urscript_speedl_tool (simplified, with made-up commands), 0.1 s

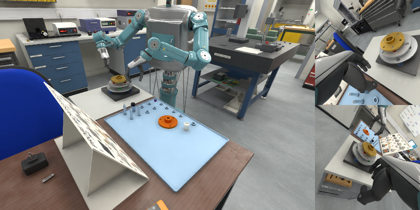R -354 400 1126, 1 100 0, 39 0 -92, 30, tips 16 16 107, 16 78 108, 6 44 74. L -118 367 853, 0 100 -1, 97 0 23, 43, tips 15 -18 124, 24 -76 126, 6 -76 125. Base. Camera 514, 2 53 85, 100 -3 0

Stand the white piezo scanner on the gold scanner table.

right: speedl(in_tool([0.000, 0.000, 0.000, 0.00, 0.00, 0.00]), a=5)
right: rq_move(176)
right: set_thumb([0.000, 0.000, 0.000])
right: set_index([0.000, 0.000, 0.000])
right: set_middle([0.000, 0.000, 0.000])
left: speedl(in_tool([-0.148, 0.081, 0.008, 0.02, 0.01, -0.52]), a=5)
left: rq_move(140)
left: set_thumb([0.000, 0.000, 0.000])
left: set_index([0.000, 0.000, 0.000])
left: set_middle([0.000, 0.000, 0.000])
set_base([0.000, 0.000, 0.00])
